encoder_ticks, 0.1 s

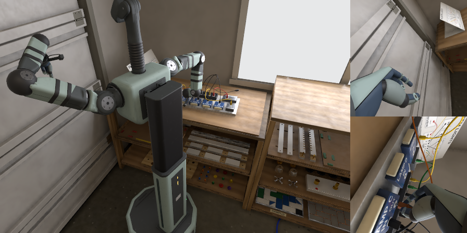R joints 139 90 -55 109 -72 62 -136, 167 -609 83, -21 -72 -66, 93 -35 8, 0, tips 11 31 104, 13 49 105, 6 37 52, -8 36 47. L joints 163 56 56 114 69 -25 -49, 435 245 502, 0 0 -100, -93 36 0, 11, tips 13 -23 105, 13 -56 105, 5 -36 62, -8 -34 55. Torso joints 843. Base. Camera -723 649 996, 53 -62 -58, -77 -64 -3
3627,3073,1421,3291,1227,2758,506,0,11,31,104,13,49,105,6,37,52,-8,36,47,3903,2684,2683,3347,2832,1765,1486,11,13,-23,105,13,-56,105,5,-36,62,-8,-34,55,843,0,0,2048

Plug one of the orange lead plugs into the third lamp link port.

3625,3076,1420,3291,1219,2757,500,0,15,49,96,17,29,96,6,37,53,-8,36,47,3904,2684,2683,3347,2832,1765,1486,11,14,-22,104,13,-56,105,5,-36,62,-8,-34,55,843,0,0,2048
